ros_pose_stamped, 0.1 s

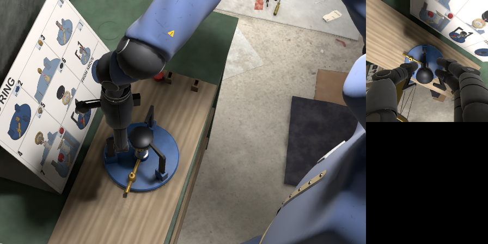R 572 176 170, 3 -1 -100, 75 -66 3, 42, tips 0 -33 176, 15 31 178, -15 31 178. Camera 102 640 1428, 26 -40 -88, -78 -63 6
pose: {position: {x: 0.5722, y: 0.1760, z: 0.1705}, orientation: {x: 0.911, y: 0.413, z: 0.012, w: 0.013}}
gripper: {position: 0.0416}
thumb: {thumb_x: 0.0000, thumb_y: -0.0330, thumb_z: 0.1765}
index: {index_x: 0.0152, index_y: 0.0310, index_z: 0.1776}
middle: {middle_x: -0.0152, middle_y: 0.0311, middle_z: 0.1778}

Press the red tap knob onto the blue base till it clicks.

pose: {position: {x: 0.5866, y: 0.1331, z: 0.1844}, orientation: {x: 0.919, y: 0.394, z: 0.014, w: 0.012}}
gripper: {position: 0.0461}
thumb: {thumb_x: 0.0000, thumb_y: -0.0346, thumb_z: 0.1764}
index: {index_x: 0.0152, index_y: 0.0330, index_z: 0.1774}
middle: {middle_x: -0.0152, middle_y: 0.0330, middle_z: 0.1777}
